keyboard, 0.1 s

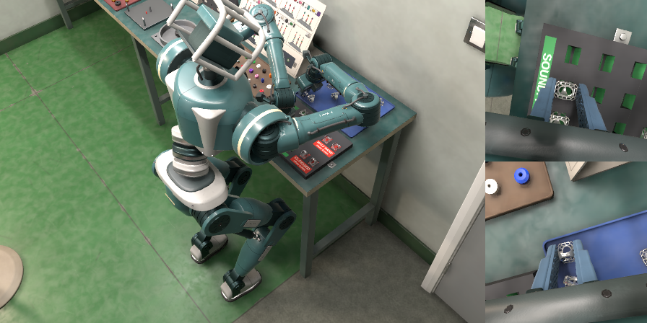R 146 1320 1380, -23 91 34, 83 0 55, 20. L 23 1307 1170, -16 96 22, 79 -1 62, 28. Base. Camera 1343, -5 78 62, 100 7 0

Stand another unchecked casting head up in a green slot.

R> x5 L> z15
